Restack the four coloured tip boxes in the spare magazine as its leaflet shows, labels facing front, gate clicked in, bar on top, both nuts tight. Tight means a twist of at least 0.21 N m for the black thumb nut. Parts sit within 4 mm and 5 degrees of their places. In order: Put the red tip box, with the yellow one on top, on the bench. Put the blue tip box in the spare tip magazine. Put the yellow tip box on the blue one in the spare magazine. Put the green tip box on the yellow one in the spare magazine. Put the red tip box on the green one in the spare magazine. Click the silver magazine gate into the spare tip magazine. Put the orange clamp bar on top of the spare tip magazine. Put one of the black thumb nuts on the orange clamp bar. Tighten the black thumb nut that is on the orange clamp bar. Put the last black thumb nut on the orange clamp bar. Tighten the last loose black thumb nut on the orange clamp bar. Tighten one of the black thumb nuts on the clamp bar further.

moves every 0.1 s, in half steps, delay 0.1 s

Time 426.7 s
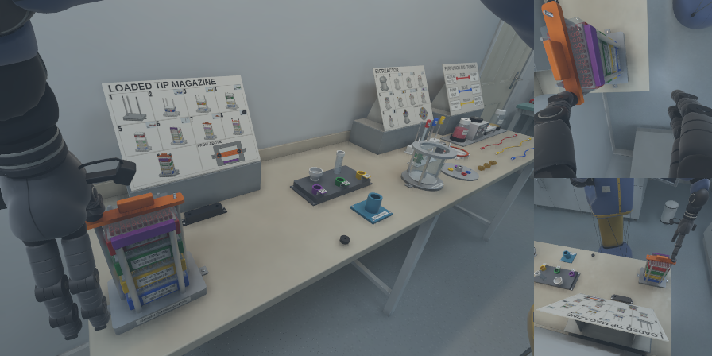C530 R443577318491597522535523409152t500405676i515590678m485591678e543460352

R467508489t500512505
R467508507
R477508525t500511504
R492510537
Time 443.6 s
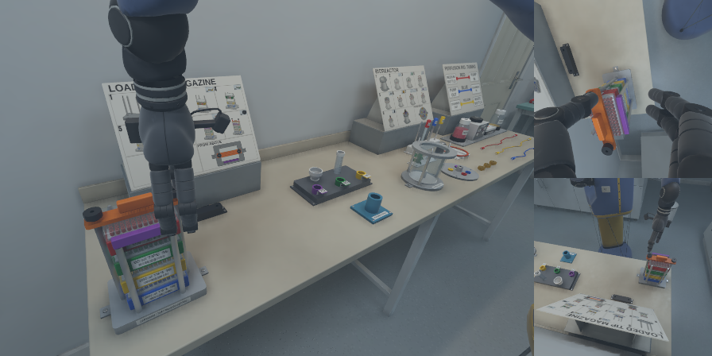C530 R470570342494598517530518406088t500444676i515555678m485555678e563449385

R511516475506490501500t500482500i500517500m500517500
R505518487t500479500i500519500m500519500
R503518495t500474500i500525500m500523500
R502516498t500480500i500521500m500520500
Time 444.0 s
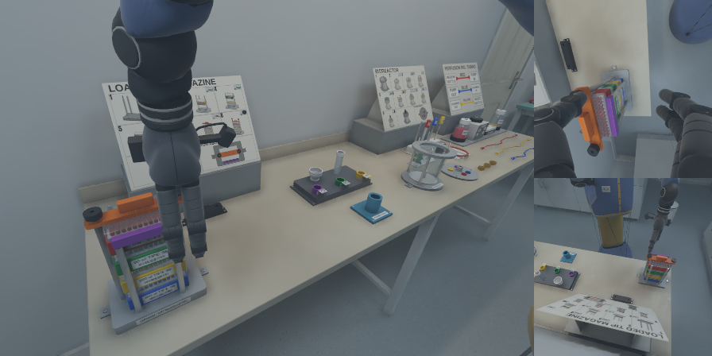C530 R472574339493598520534521408135t500420677i515577679m485577679e561450384

R502510498
R500506498m500505500
hold
Rt500499500
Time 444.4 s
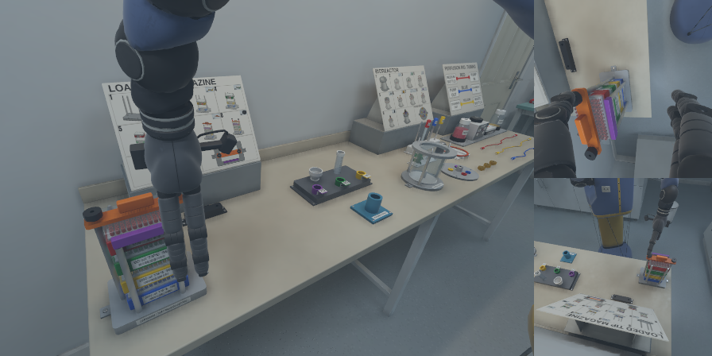C530 R472576339492598520534522409152t500408677i515591678m485590678e560451383

hold
R502504498
R503508495t500501500
R506512490
R510510481
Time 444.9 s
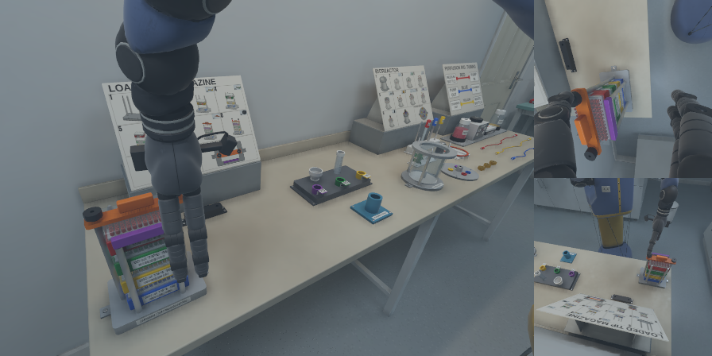C530 R472576339492597521534522409152t500406676i515591678m485590678e560451383

R505508474t500505502
R488504472t500508504
R471502480t500511505e480514484
R462504496t500512505e483514489
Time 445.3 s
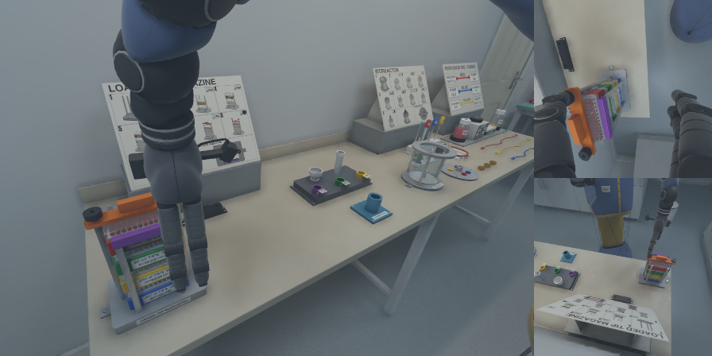C530 R471577335492597521534523409152t500401673i515591678m485590678e557452379

R471504517t500513505
R484506530t500512505
R501508535t500511505
R521508530
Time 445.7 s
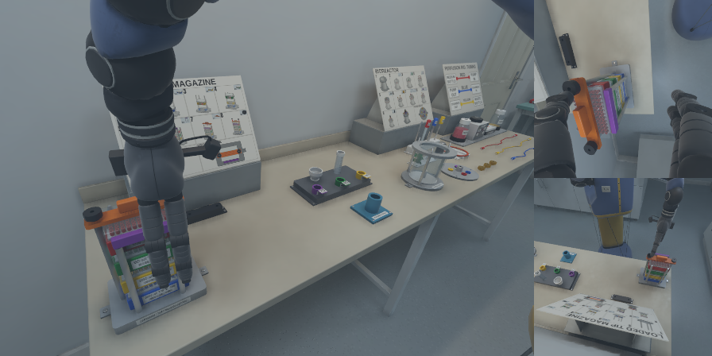C530 R466577339492597522533524409152t500408676i515591678m485590678e557452380

R534510515t500509504
R540510497
R532508479
R519508463
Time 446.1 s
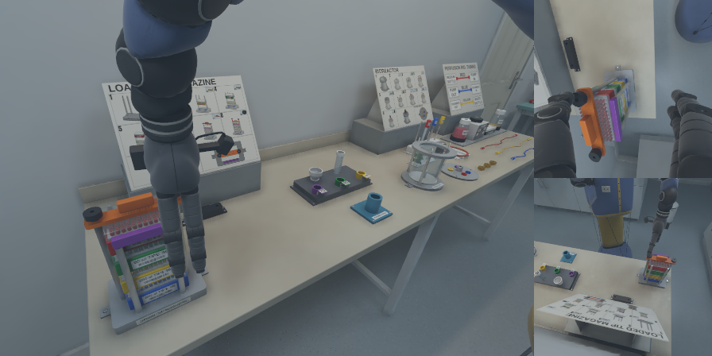C530 R472577341491597523535524409152t500406676i515591678m485590678e560451383

R499508459e486512493
R482506463t500512505
R469506478t500513505
R463506498t500514505
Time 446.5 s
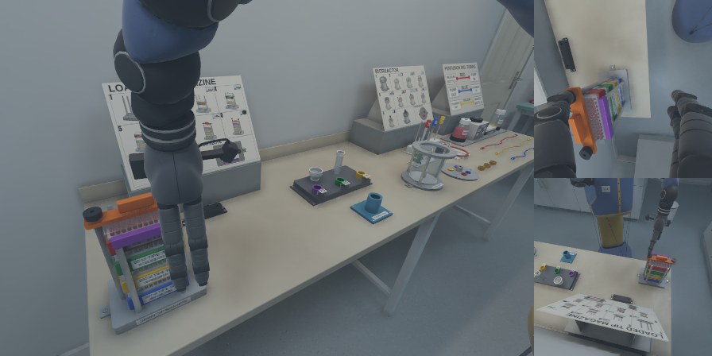C530 R471577335492597523534524409152t500405676i515591678m485590678e557451378

R471508517
R484508532
R504510536
R524510534
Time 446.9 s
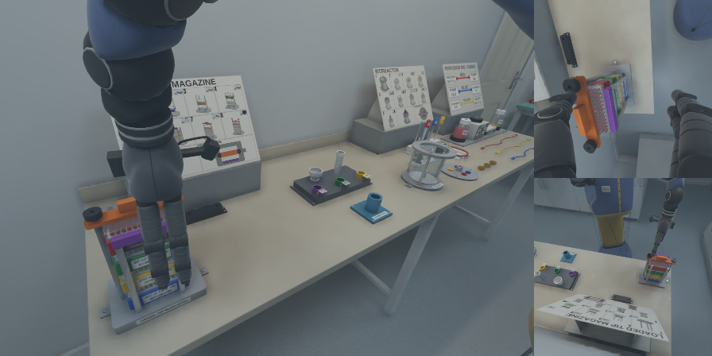C530 R466576339491597523534525409152t500412678i515591678m485590678e557452379

R538512516t500507503
R542510497e516504537
R534510476
R521508463
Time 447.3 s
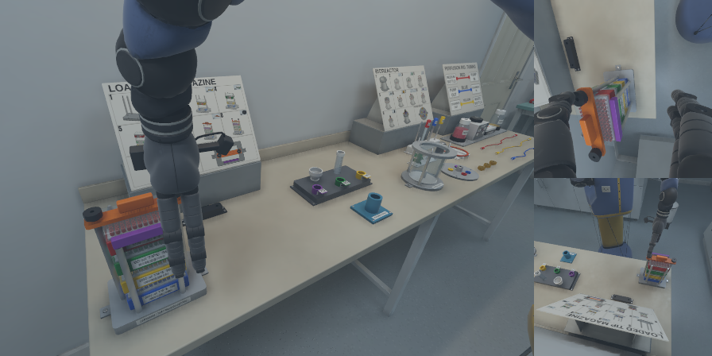C530 R471577342491597523535525410152t500408676i515591678m485590678e560451383

R499508459
R480508465
R469508478
R465508497t500513505
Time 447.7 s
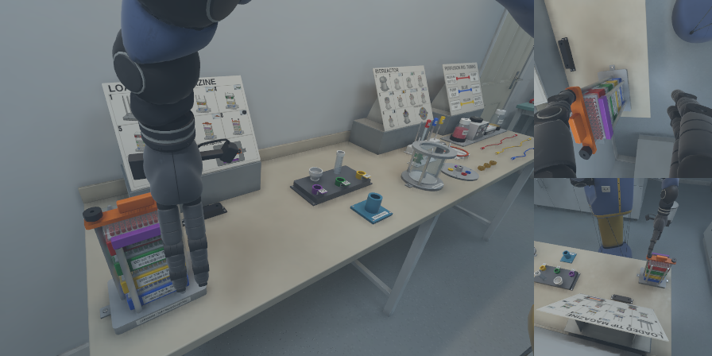C530 R471577335492597523534524409152t500406676i515591678m485590678e557451378

R471508517
R484508532
R506510538e513510542
R526510533
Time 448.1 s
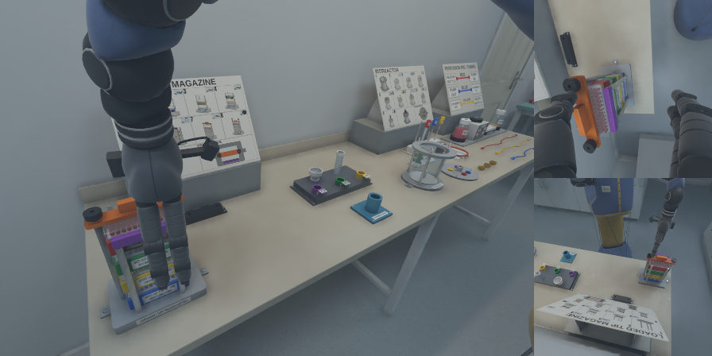C530 R466577338492597523534524409152t500411678i515591678m485590678e556452378

R539510518t500507503
R542510497t500509503
R534510476
R518508461t500510504
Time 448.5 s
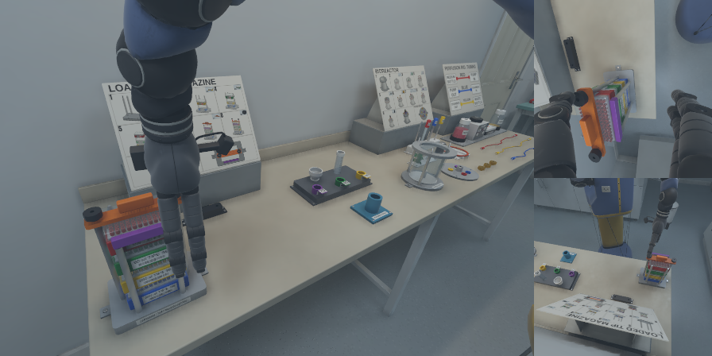C530 R471577342491597523535524410152t500408677i515591678m485590678e560451383

R499508459
R482506465
R469506480
R463506498t500513505e483520498
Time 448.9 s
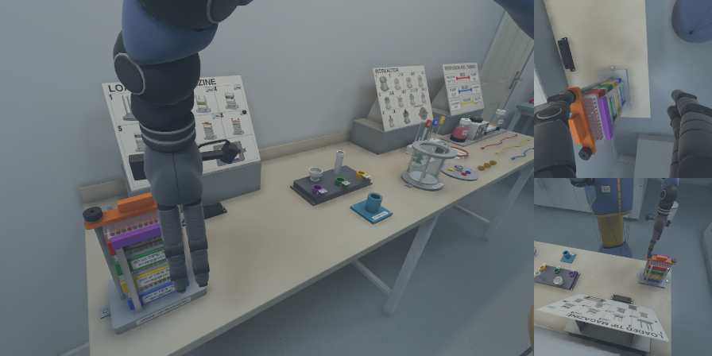C530 R471577335492597522534524409152t500406676i515591678m485590678e557452379

R471508517e492516510
R484508530
R503510534
R523510532
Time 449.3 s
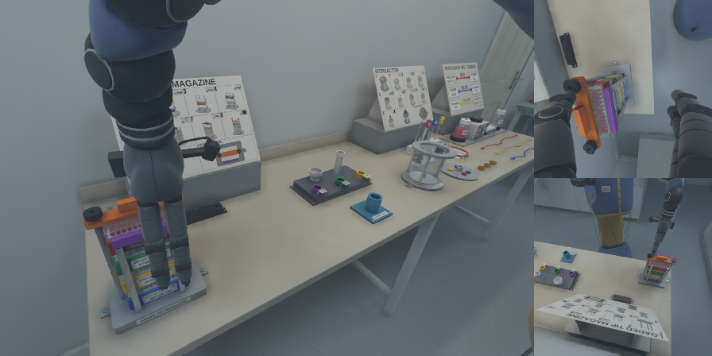C530 R466577339492597523534524409152t500411678i515591678m485590678e557452379

R536510517t500508503
R542510497t500508503
R534510476
R521508463
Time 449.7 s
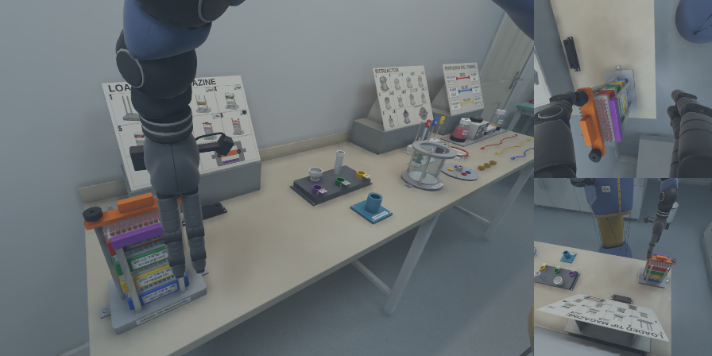C530 R472577341491597523535524409152t500408677i515591678m485590678e560451383

R499508459e486514493
R480508463e481516486
R469506478
R465506497
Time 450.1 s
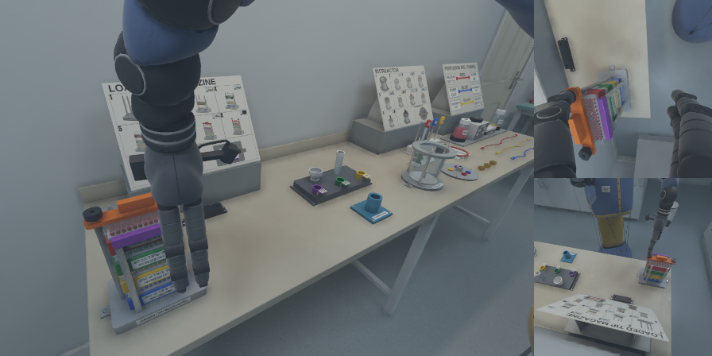C530 R472577336491597522534524409152t500406676i515591678m485590678e558451379

R471508517
R484508532t500511504
R504510536
R524510534t500507503
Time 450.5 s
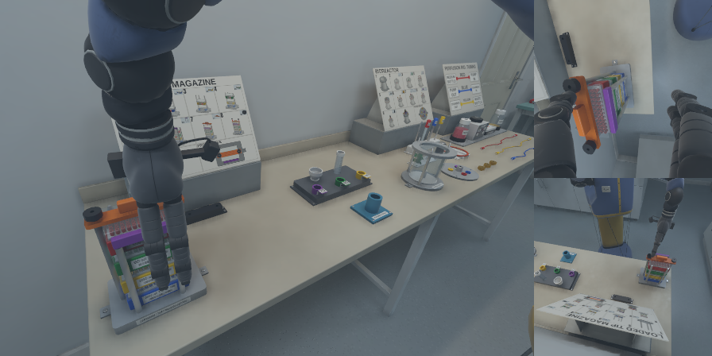C530 R466577338492597523534524409152t500410677i515591678m485590678e556452378

R538510516
R542510497
R534508478t500509503e507506521
R519508463e495508503
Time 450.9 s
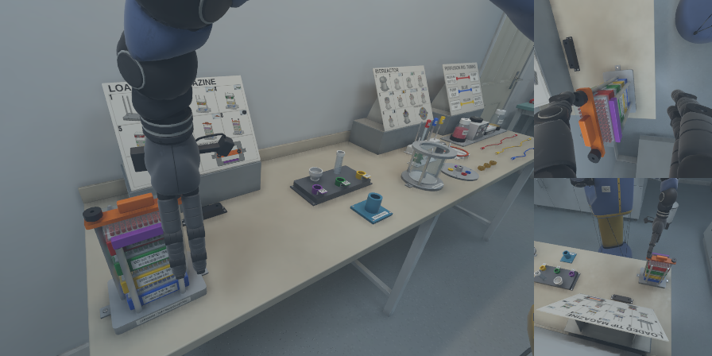C530 R472577341491597523535524409152t500407676i515591678m485590678e560451383

R499508459e484514493
R480506463e477520489
R469506478e477522491
R462506496t500512505e482522500
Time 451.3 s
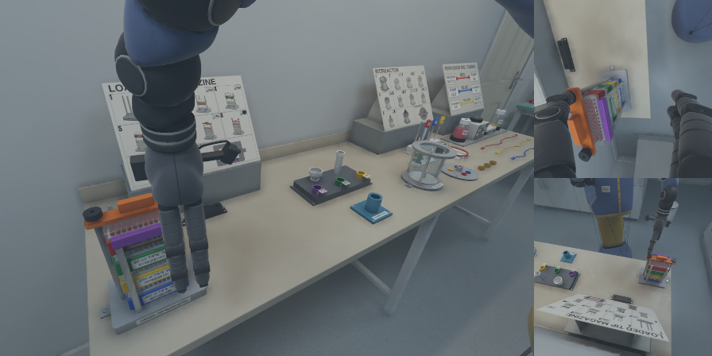C530 R472578336492597522534524409152t500406675i515591678m485590678e558451380

R470506515t500512505e491520514
R484508530e500516529
R502510536
R519512533
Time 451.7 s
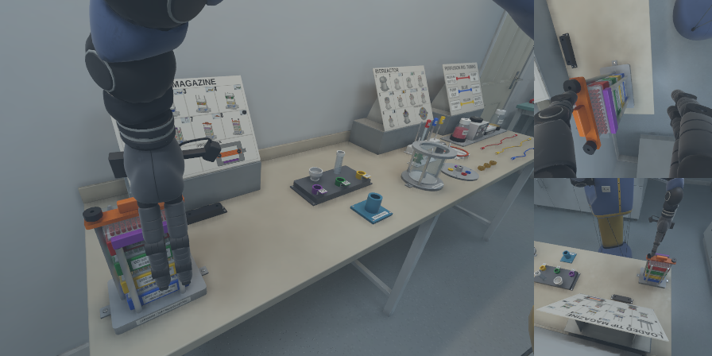C530 R466577339491597523533525409152t500413678i515591678m485590678e557452379

R534514517t500504502
R541512499t500504502
R535510480
R521508465t500508503
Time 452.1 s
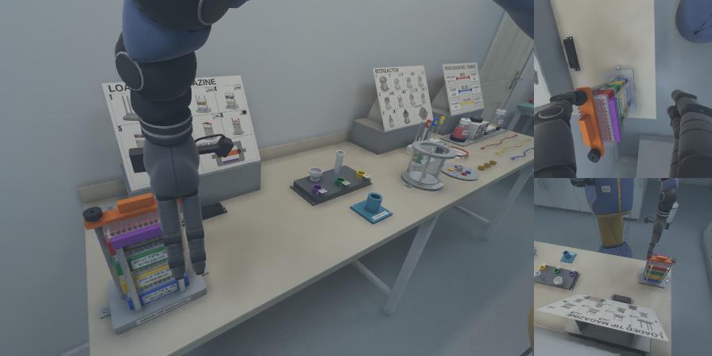C530 R471577341491597523535525410152t500407677i515591678m485590678e560451382

R502506463
R482506471
R476506483t500512505
R484506491t500512505e492512502
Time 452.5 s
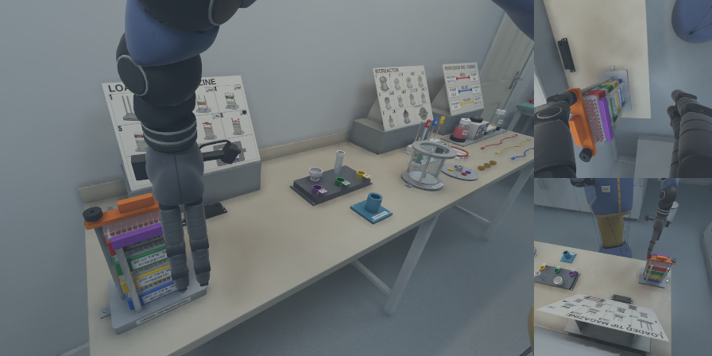C530 R471578336492597522533524409152t500405675i515591678m485590678e557452380

Rt500513505
hold
hold
R499494494t500512505
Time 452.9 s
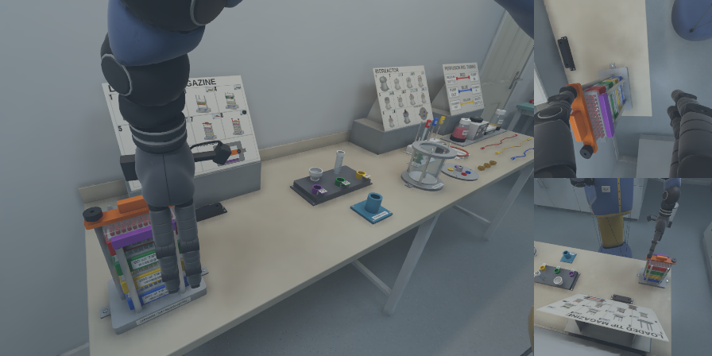C530 R470577336492597523533524409152t500407676i515591678m485590678e557451378

R499480494t500511503i500496500m500496500
R501474494t500505502i500497501m500497501
R503476495496496499500t500505501i500493502m500494502
R502480498496492499500t500511503i500488504m500489504
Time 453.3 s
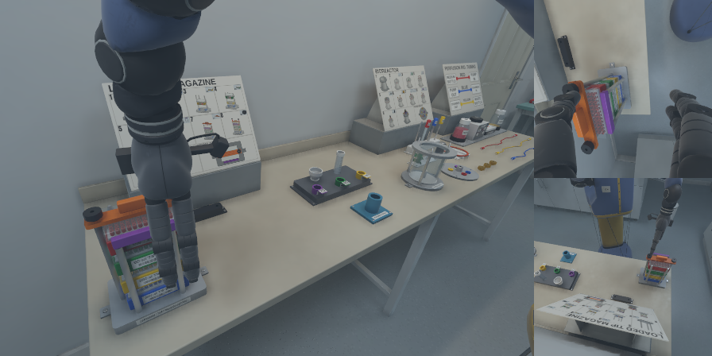C530 R470574335493598520534522409150t500415679i515588679m485587679e559450379

R502486500497486497500t500497498i500500499m500499499
R500488500497480497500t500502496i500495497m500495497
R500488500497474497500t500502496i500496497m500496497
R500484502497472495500t500507498i500492498m500492498
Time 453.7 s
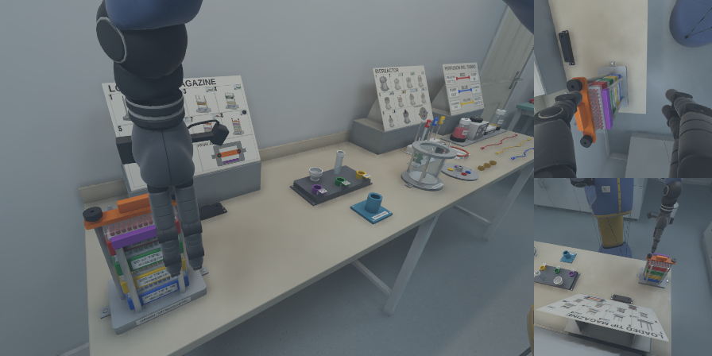C530 R470572336492598518543520412141t500418679i515581680m485581680e561449381

R500482502497474495500t500508499i500490499m500489499e511490504
R499480504497474497500t500508500i500489500m500488500
R497478505497474497500t500507500i500488500m500487500
R496478509497474497500t500506500i500487500m500487500
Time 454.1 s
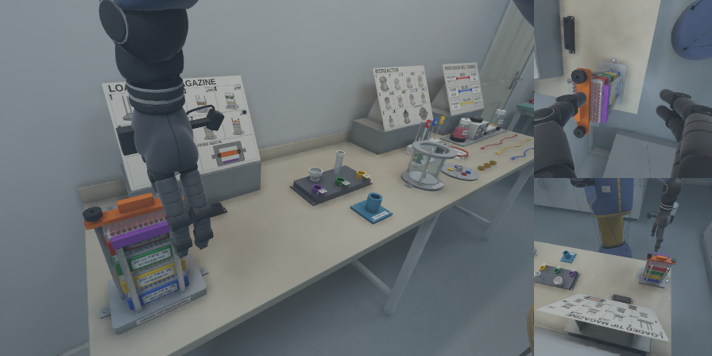C530 R470568337492599514562516423115t500429677i515567678m485566678e565446382

R494478511497474497500t500506500i500488500m500488500
R495476513497472497500t500507500i500488500m500488500
R495476515497472495500t500508500i500488500m500488500
R494478518497474497500t500509500i500488500m500488500
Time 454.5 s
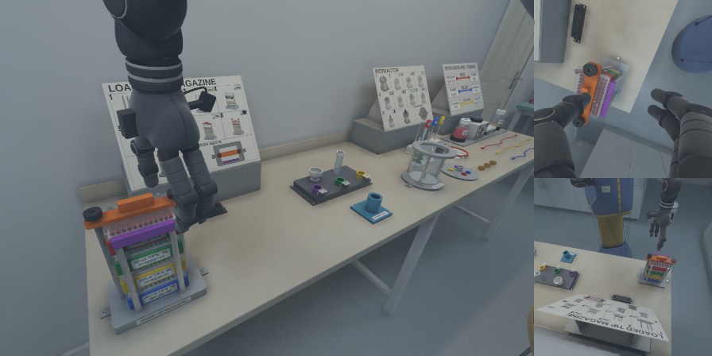C530 R468564340493599510574512434095t500436677i515554678m485553678e567444384

R492482520497474497500t500510500i500488500m500488500
R491486524497472497500t500510500i500488500m500488500e506494501
R488490529497472495500t500511500i500488500m500489500
R485496534497468495500t500512500i500495500m500495500
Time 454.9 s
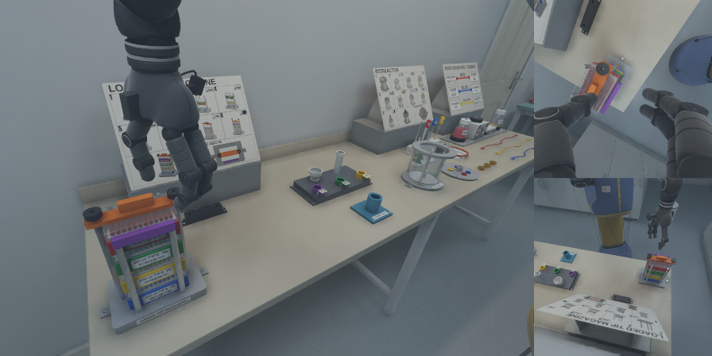C530 R467561344494600507586508450069t500448677i515539678m485538678e569442385

R484504540497464495500t500512500i500495500m500496500
R483514545497462495500t500512500
R483520543497462495500t500502500m500497500
R485524536497466497500t500507498i500492499m500492499
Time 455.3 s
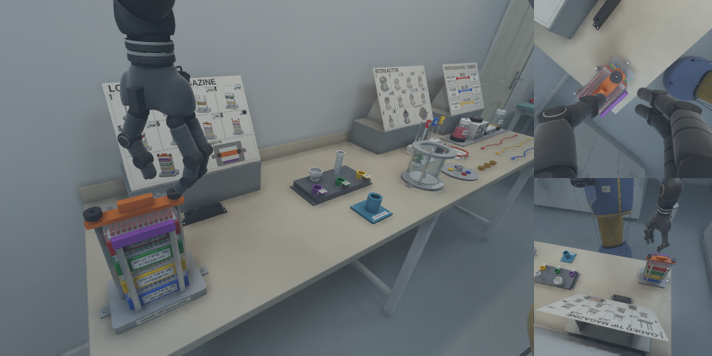C530 R463562353497600503596503473047t500462677i515532678m485532678e569443385

R487522527497470497500t500502500i500499500m500499500
R494518518498480498500t500508499i500496499m500497499
R496512509500490498500t500502501i500503501m500504501
R498504502500496500500
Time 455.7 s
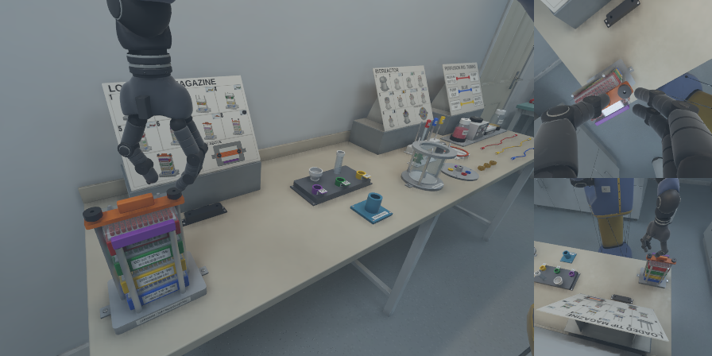C530 R461567360500600500600500495036t500469676i515527677m485527677e567446386

hold
Rt500499500i500501500m500501500
hold
R500500498t500501500i500499500m500499500
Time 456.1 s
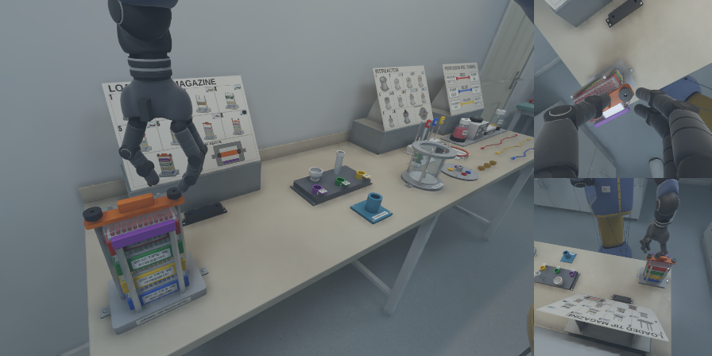C530 R461568360500600500600500496040t500468677i515530678m485530678e567446386

R502510498
R502522498t500503500i500498500m500497500
R502530498t500503499i500497499m500497499
R501528496t500501500i500499500m500499500
